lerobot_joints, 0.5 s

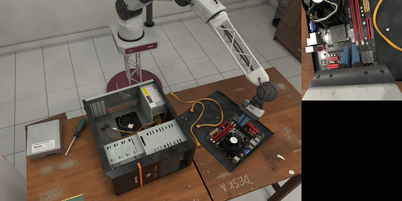R joints -19 48 14 57 -44 68 -72, 1142 254 34, 22 -60 -77, -94 -34 0, 7. Camera 1664 -393 1034, -61 21 -76, 32 95 0
{"j1.pos": -18.8, "j2.pos": 47.6, "j3.pos": 13.9, "j4.pos": 57.0, "j5.pos": -43.8, "j6.pos": 67.8, "j7.pos": -71.6, "grip.pos": 7}

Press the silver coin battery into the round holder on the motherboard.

{"j1.pos": -18.7, "j2.pos": 47.9, "j3.pos": 13.9, "j4.pos": 56.9, "j5.pos": -43.8, "j6.pos": 67.7, "j7.pos": -71.5, "grip.pos": 0}
